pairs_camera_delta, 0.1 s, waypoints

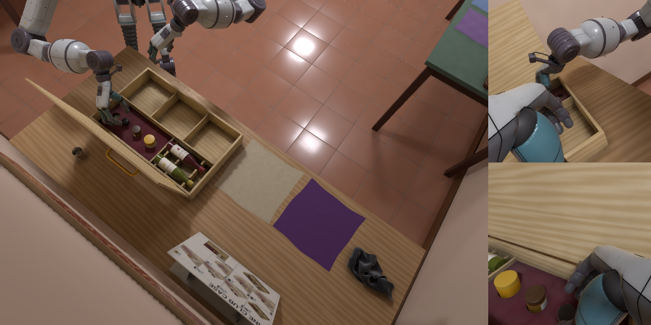R -560 -213 1455, 39 55 74, -45 81 -37, 46, tips 21 25 153, 30 91 155, 6 91 155. L -381 -507 1474, -20 27 94, 71 -62 33, 59, tips 21 -18 153, 30 -98 154, 5 -98 155. Base. Camera 2197, 8 -40 -91

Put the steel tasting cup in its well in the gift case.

R: position x=-9 y=-38 z=-38 rotation rx=+0.2 ry=-0.1 rz=+0.0 grip=+3 thumb thumb_x=+0 thumb_y=-2 thumb_z=+0 index index_x=+0 index_y=+2 index_z=+0 middle middle_x=+0 middle_y=+1 middle_z=+0 | L: position x=+0 y=+0 z=+0 rotation rx=-0.1 ry=-0.1 rz=+0.1 grip=+1 thumb thumb_x=+0 thumb_y=+0 thumb_z=+0 index index_x=+0 index_y=+1 index_z=+0 middle middle_x=+0 middle_y=+1 middle_z=+0 | base forward=+0 left=+0 turn_left=+0.0
